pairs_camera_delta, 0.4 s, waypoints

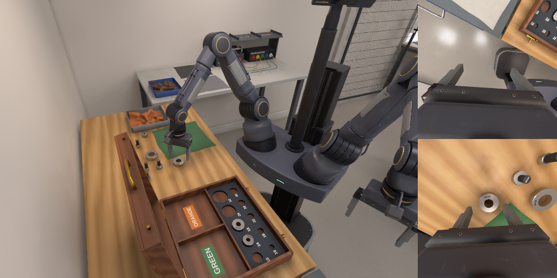R -134 75 1104, -2 80 60, -96 -18 21, 71. L 427 225 629, -2 80 60, -70 -44 56, 110. Base. Camera 772, 2 -80 -60

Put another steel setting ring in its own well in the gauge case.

R: position x=-7 y=+13 z=+4 rotation rx=-0.2 ry=-0.2 rz=-0.2 grip=-5 | L: position x=+0 y=+0 z=+0 | base forward=+0 left=+0 turn_left=+0.0
